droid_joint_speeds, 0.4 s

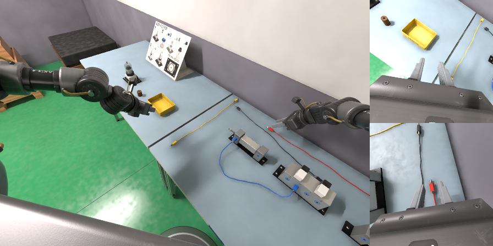R joints 83 32 -128 48 -17 32 -99, 727 -345 60, 35 43 -83, 77 -64 0, 32. L joints 96 51 -114 117 -39 -35 -52, 592 278 177, 64 -17 -75, -25 -97 0, 34. Torso joints 779. Base. Head 12 50. Camera 126 15 672, 64 13 -76, 20 -98 0

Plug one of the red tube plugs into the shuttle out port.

[-0.13, -0.04, 0.01, -0.12, 0.09, 0.04, -0.05, 0.75, 0.00, 0.00, 0.00, 0.00, 0.00, 0.00, 0.00, 0.69, 0.000, 0.000, 0.000, 0.000, 0.00, 0.00]
